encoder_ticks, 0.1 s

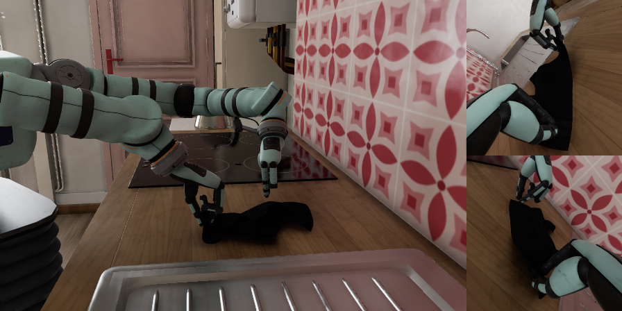R joints 109 5 -95 60 -112 48 -147, 530 221 36, 2 3 -100, 73 68 3, 0, tips 13 33 104, 14 45 105, 5 37 56. L joints 41 75 -25 81 129 -80 -25, 535 403 34, 2 -3 -100, -61 79 -4, 0, tips 13 -29 104, 14 -41 105, 6 -37 62. Torso joints 233. Camera 955 -233 323, -60 75 -27, 78 62 0
3292,2105,969,2725,777,2596,373,0,13,33,104,14,45,105,5,37,56,2518,2896,1768,2966,3512,1141,1767,0,13,-29,104,14,-41,105,6,-37,62,233

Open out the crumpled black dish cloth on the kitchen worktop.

3295,2107,970,2727,779,2597,373,0,15,56,93,18,23,94,5,37,54,2519,2898,1768,2967,3513,1141,1768,0,13,-29,105,13,-49,105,6,-37,62,233
